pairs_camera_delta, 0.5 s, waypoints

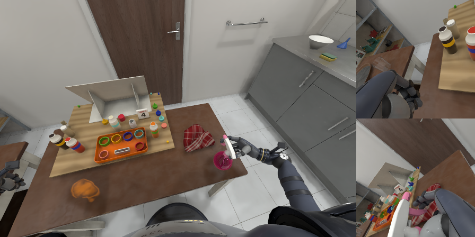R 233 142 617, -98 21 -4, -18 -68 72, 78, tips 15 0 125, 24 92 125, 6 93 125, -10 41 66, -21 40 60. L -604 260 499, 0 64 77, 81 45 -38, 0, tips 15 -58 114, 21 -46 117, 5 -50 113, -10 -40 66, -22 -39 59. Base. Camera 701, 0 -64 -77

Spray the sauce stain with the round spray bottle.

R: position x=+0 y=+0 z=+0 grip=-10 thumb thumb_x=+0 thumb_y=+5 thumb_z=+0 index index_x=+0 index_y=-10 index_z=+0 middle middle_x=+0 middle_y=+1 middle_z=+0 ring ring_x=+0 ring_y=-1 ring_z=-1 little little_x=+0 little_y=+0 little_z=+0 | L: grip=+62 thumb thumb_x=-2 thumb_y=+51 thumb_z=+11 index index_x=+4 index_y=-36 index_z=+8 middle middle_x=+1 middle_y=-37 middle_z=+12 ring ring_x=+0 ring_y=+0 ring_z=+0 little little_x=+0 little_y=+0 little_z=+0
